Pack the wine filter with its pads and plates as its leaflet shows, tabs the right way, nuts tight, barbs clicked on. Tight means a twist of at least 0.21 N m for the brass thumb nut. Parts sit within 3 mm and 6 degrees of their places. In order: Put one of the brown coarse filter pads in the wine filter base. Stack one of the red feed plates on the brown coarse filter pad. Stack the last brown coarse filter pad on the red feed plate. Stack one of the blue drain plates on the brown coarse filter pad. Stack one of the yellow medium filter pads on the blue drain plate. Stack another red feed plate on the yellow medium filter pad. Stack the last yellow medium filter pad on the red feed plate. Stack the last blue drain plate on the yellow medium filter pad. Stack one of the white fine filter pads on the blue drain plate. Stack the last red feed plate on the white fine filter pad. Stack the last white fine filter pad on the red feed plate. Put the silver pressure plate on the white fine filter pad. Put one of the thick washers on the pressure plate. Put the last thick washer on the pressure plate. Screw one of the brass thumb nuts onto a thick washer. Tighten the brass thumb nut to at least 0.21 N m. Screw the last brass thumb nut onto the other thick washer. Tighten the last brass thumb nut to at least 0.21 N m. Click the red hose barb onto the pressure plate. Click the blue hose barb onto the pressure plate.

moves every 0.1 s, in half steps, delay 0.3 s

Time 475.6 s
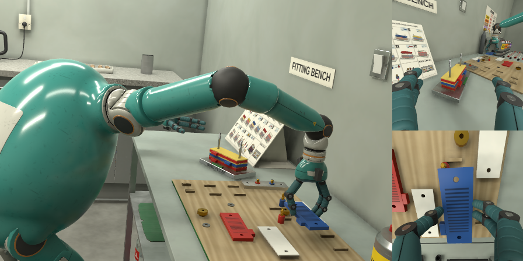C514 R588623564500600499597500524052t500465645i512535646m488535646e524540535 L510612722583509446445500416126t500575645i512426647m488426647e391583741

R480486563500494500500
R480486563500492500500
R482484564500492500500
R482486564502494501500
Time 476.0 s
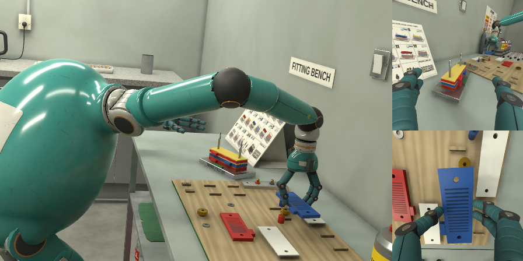C514 R584620576500600500596500528052t500465645i512535646m488535646e525541536 L510612722583509446445500416126t500575645i512426647m488426647e391583741

R482486564502494501500
R482486564500494500500
R480486563500494500500
R477488564500494500500
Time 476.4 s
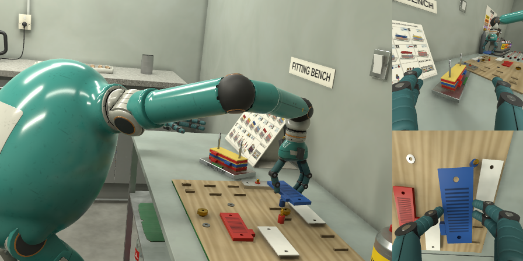C514 R580617590501600500594499533052t500465645i512535646m488535646e528544538 L510612722583509446445500416126t500575645i512426647m488426647e391583741

R479486565500492500500
R479486565499492502500
R479486565500494500500
R480486563500494500500e523524541
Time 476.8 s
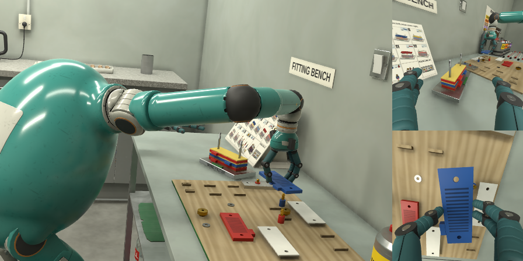C514 R576614604501600500593499537052t500465645i512535646m488535646e533551542 L510612722583509446445500416126t500575645i512426647m488426647e391583741

R481484561500494500500
R480484563500494500500
R482484564500494500500
R482484564502492501500
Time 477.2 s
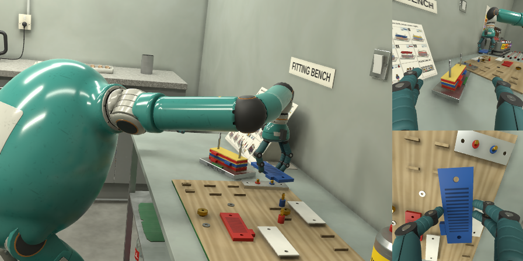C514 R571611618500600500591500542052t500465645i512535646m488535646e539558550 L510612722583509446445500416126t500575645i512426647m488426647e391583741

R479486565502492501500
R478486567500494500500
R480486567500494500500
R479488565500494500500
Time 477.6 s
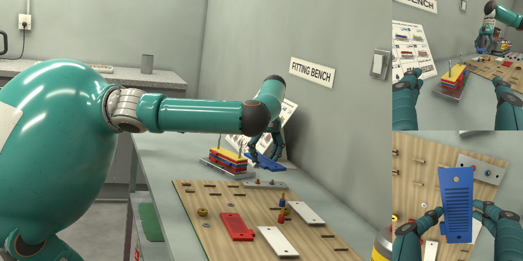C514 R567608632500600500588500547052t500465645i512535646m488535646e543563562 L510612722583509446445500416126t500575645i512426647m488426647e391583742

R479488565500494500500e504494562
R477490566500494500500e501484558
R477490564501494498500
R477496564500494500500
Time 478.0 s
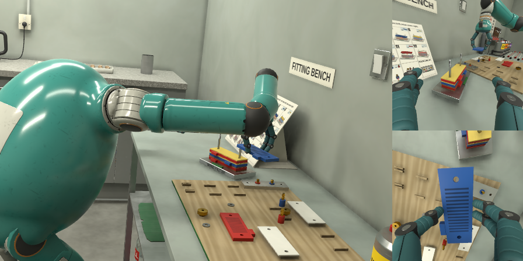C514 R563605646500600500586500551052t500465645i512535646m488535646e546566576 L510612722583509446445500416126t500575645i512426647m488426647e391583742

R479494565e494486560
R478494567501498498500
R479492565501498498500
R481498566500496500500
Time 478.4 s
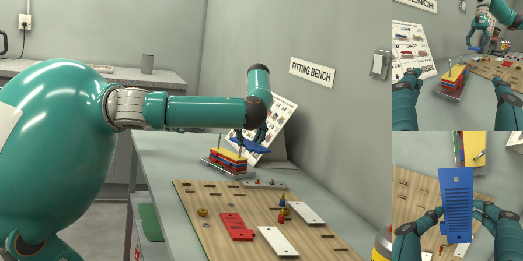C514 R558603660500600500584500555052t500465645i512535646m488535646e546565589 L510612722583509446445500416126t500575645i512426647m488426647e391583741

R484498564500496500500
R483498562
R481496559501498498500
R484496554501496498500
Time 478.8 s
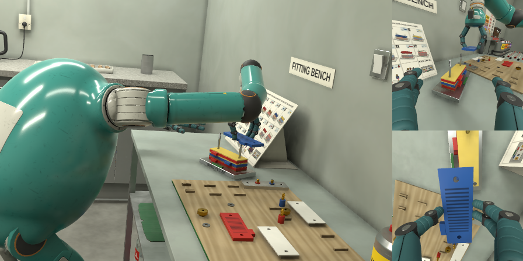C514 R553602674500600500583500556052t500465645i512535646m488535646e543563603 L510612722583509446445500416126t500575645i512426647m488426647e391583741

R483498549
R485496545
R487496540500498500500
R488498536
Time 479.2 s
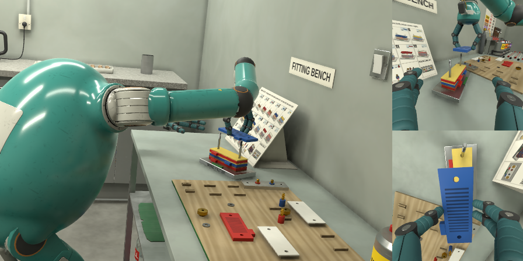C514 R550601687501600500581500558052t500465645i512535646m488535646e539562616 L510612722583509446445500416126t500575645i512426647m488426647e391583741

R490502531501498498500
R493504523
R495506518
R496512511500500500500e494496510
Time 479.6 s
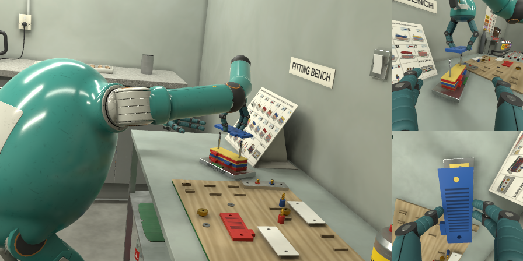C514 R546601696500600499581500559052t500465645i512535646m488535646e533561625 L510612722583509446445500416126t500575645i512426647m488426647e391583741

R498516506
R500514500
R500512500
hold
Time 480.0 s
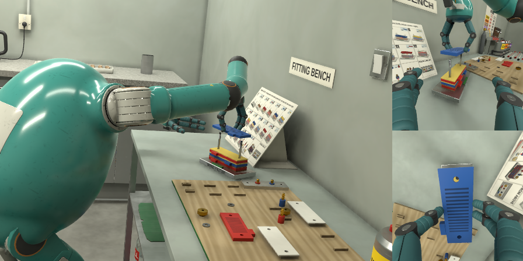C514 R545603700501600500580499560052t500465645i512535646m488535646e531561629 L510612722583509446445500416126t500575645i512426647m488426647e391583741

hold
hold
hold
hold
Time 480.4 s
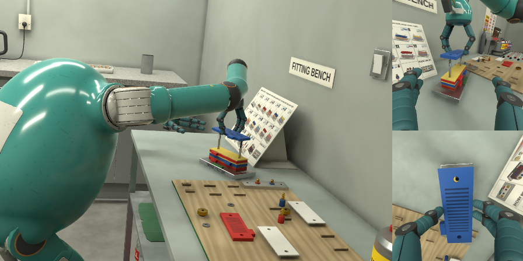C514 R545605700501600500580499560052t500465645i512535646m488535646e531562629 L510612722583509446445500416126t500575645i512426647m488426647e391583741

hold
R502500501
R502502501
R502502501
R502504501
R502506501
R500506500
R500504500
